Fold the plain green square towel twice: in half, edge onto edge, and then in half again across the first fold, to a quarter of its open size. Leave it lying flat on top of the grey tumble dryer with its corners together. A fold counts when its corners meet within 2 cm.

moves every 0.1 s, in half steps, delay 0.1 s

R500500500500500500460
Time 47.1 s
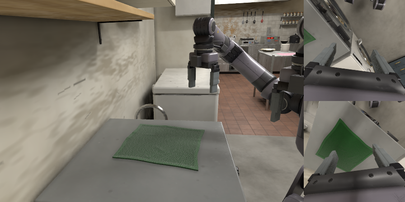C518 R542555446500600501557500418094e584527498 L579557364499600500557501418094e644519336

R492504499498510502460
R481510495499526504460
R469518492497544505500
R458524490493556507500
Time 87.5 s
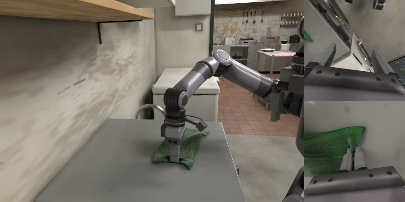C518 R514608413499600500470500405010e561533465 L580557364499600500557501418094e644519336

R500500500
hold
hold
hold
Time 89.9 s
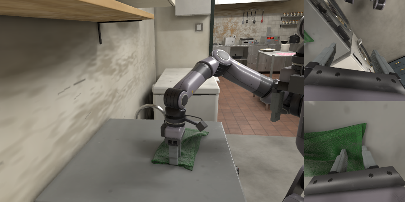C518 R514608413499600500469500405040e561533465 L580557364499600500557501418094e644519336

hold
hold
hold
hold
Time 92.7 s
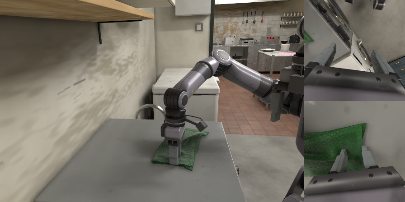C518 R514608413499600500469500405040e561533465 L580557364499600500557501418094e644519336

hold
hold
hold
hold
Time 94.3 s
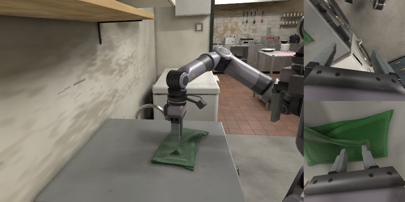C518 R518597435500600499469499405041e569532484 L579557364499600500557501418094e644519336

R517496592
R518498594
R517502592
R515504579502500498500
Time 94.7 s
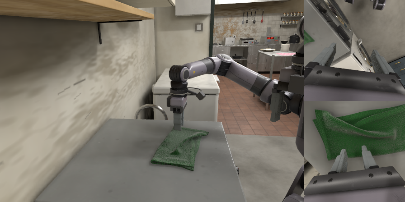C518 R523596458500600499469499405041e578545505 L580557364499600500557501418094e644519336

R511506559e511574537
R509508547e502592526
R508510541e487626510
R507510531e488602498 Le500500500
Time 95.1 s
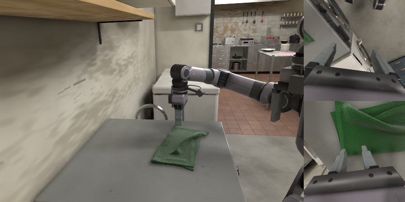C518 R525597469500600499469499405041e578567511 L580557364499600500557501418094e644519336

R506510525e502548500
R505508523e509516507
R503508522e509508507
R502506516e507504505
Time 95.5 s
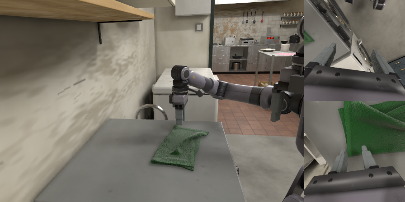C518 R526599473500600500468500405041e579573511 L580557364499600500557501418094e644519336

R501502508
hold
hold
R500504500
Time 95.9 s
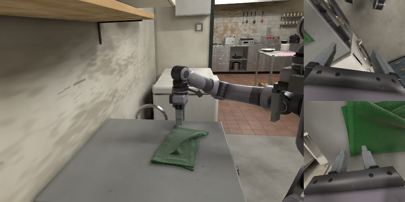C518 R526599475500600500468500405041e580574512 L579557364499600500557501418094e644519336

R498520502
R497538505
R497538505
R498528502
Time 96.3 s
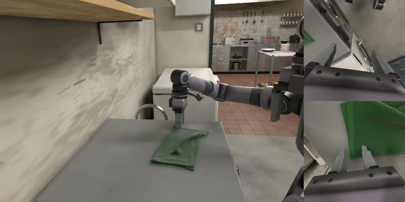C518 R526606476501600500468500405041e581578512 L579557364499600500557501418094e644519336

R500516500
hold
hold
R500498500
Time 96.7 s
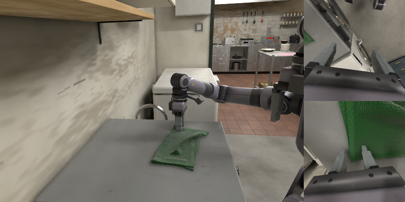C518 R526607476500600500468500405041e582579512 L580557364499600500557501418094e644519336

R500496500
hold
hold
hold
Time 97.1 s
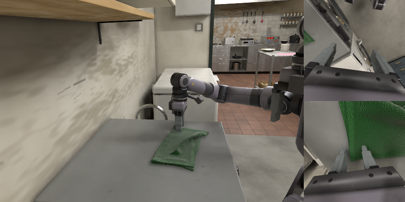C518 R526607476500600500468500405041e581579512 L580557364499600500557501418094e644519336

R500500500500500500494
hold
hold
hold
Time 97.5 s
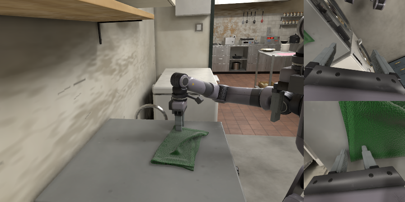C518 R526607476500600500468500405041e581579512 L580557364499600500557501418094e644519336

hold
R500500500500500500494
hold
R500500500500500500494
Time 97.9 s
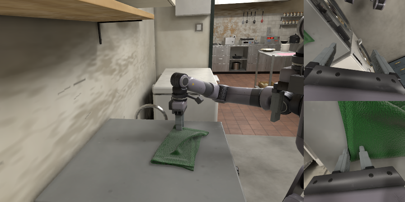C518 R526607476500600500468500405029e581579512 L580557364499600500557501418094e644519336

hold
R500500500500500500494
hold
R500502500500500500494
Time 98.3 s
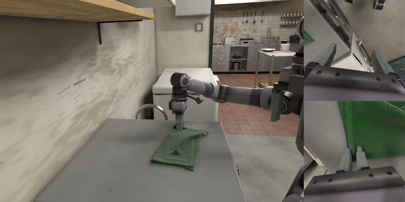C518 R526607476500600500468500405017e581579512 L580557364499600500557501418094e644519336

hold
R500500500500500500497
hold
R500500500500500500497
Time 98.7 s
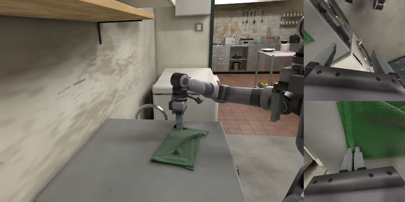C518 R526607475500600500468500405007e581579512 L580557364499600500557501418094e644519336

hold
hold
hold
hold
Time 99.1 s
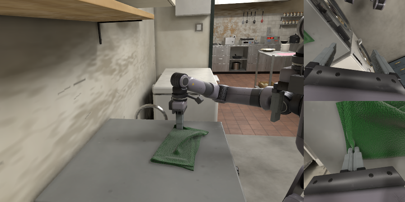C518 R526607475500600500468500405005e581579512 L580557364499600500557501418094e644519336

R496492503
R492484503
R485486506
R479494509
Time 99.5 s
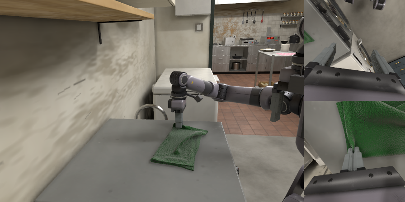C518 R524604476501600500468500405005e580576512 L580557364499600500557501418094e644519336

R479502507
R484508504
R490506503
hold
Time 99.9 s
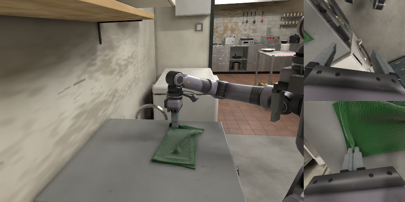C518 R520605477501600500468500405005e580573511 L579557364499600500557501418094e644519336

R500500500
hold
R500500500500500500531
hold
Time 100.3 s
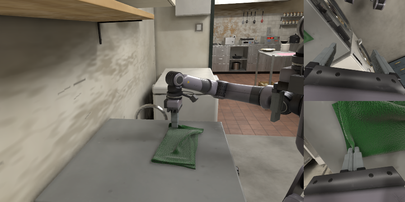C518 R520605477500600500468500405005e580573511 L579557364499600500557501418094e644519336

hold
hold
hold
hold
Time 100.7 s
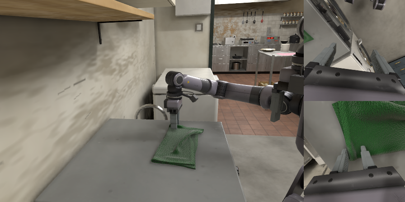C518 R520605477500600500468500405036e580573511 L579557364499600500557501418094e644519336

hold
hold
R500496500
R500482498
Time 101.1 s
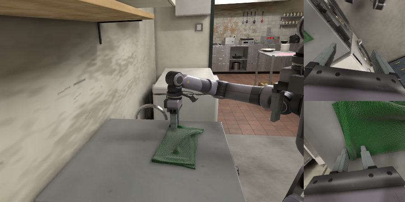C518 R520605477500600500468500405036e580573511 L579557364499600500557501418094e644519336

R499464490
R497456462
R494460432500498500500
R491472412
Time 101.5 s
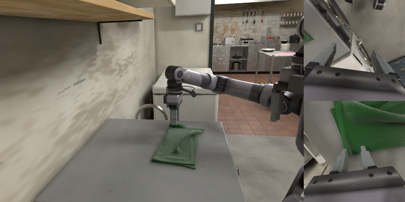C518 R520598472500600500468500405036e578566510 L580557364499600500557501418094e644519336

R490482404500498500500e471420454
R490492402e468434444
R490498402498498500500e469444440
R490500400498496500500e468450432
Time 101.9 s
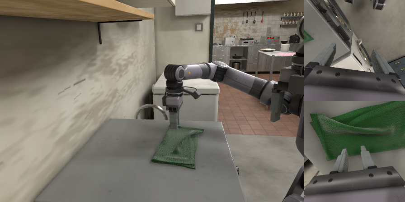C518 R518595451501600501470501405036e572548500 L579557364499600500557501418094e644519336

R490502400e467458428
R488504401498498500500e469468424
R488508403498498500500
R491516408500498500500
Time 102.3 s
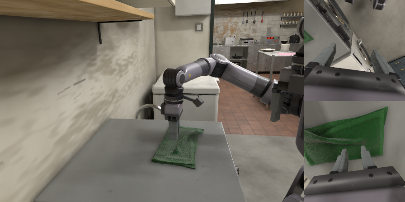C518 R515596427501600500472501404036e564538480 L579557364499600500557501418094e644519336

R492522418
R493530440498498502500
R495532462
R497522482
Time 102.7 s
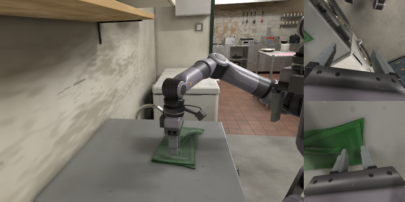C518 R514602414500600500473500404036e560537468 L580557364499600500557501418094e644519336

hold
R500500500
hold
hold
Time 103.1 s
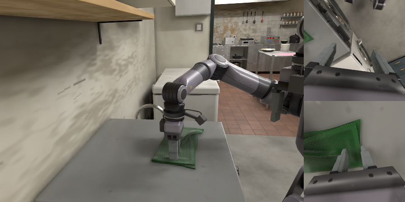C518 R514603413500600500473500404036e559537468 L580557364499600500557501418094e644519336

hold
R503508504
R505522505500498500500
R505530505
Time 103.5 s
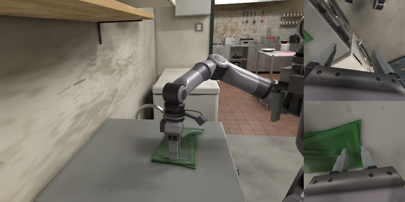C518 R514605413500600500474500403036e559538469 L580557364499600500557501418094e644519336

R503526504
R500520502
R500514502
hold
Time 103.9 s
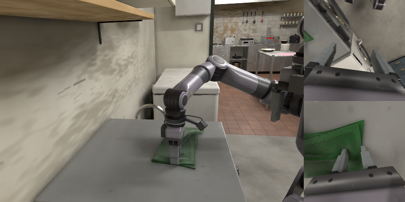C518 R514608414500600500474500403036e559539469 L580556364499600500557501418094e644519336

R500510502
R500508502
hold
hold
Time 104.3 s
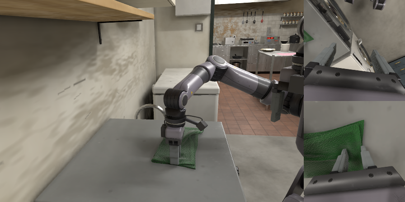C518 R514608414500600500474500403036e559539469 L580557364499600500557501418094e644519336

R500508502500500498494
hold
hold
R500508502502500500494
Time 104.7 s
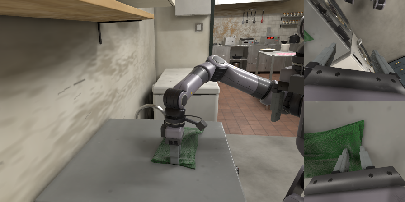C518 R514608414500600499474500403030e559539469 L580557364499600500557501418094e644519336

hold
R500508500500500498494
hold
R500510500500500500494
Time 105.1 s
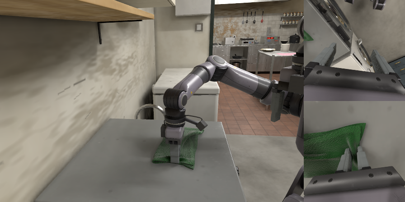C518 R514608414501600500474500403020e559539469 L580557364499600500557501418094e644519336

hold
R500508502500500500495
hold
R500510502500500498496
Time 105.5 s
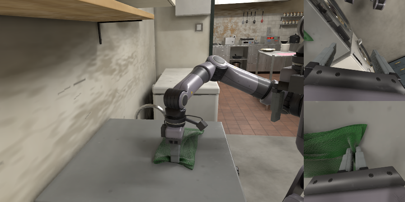C518 R514608414500600500475500403013e559539469 L580557364499600500557501418094e644519336

hold
hold
hold
R500510500502500500497
